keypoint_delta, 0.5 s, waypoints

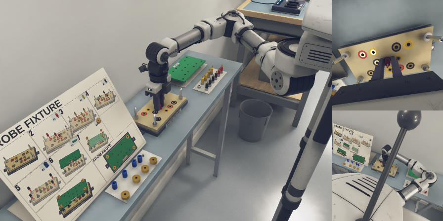R -35 672 896, 0 100 0, 51 0 86, 20. Base. Camera 710, -1 61 79, 100 1 0

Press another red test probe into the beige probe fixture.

R506449504 B500500500
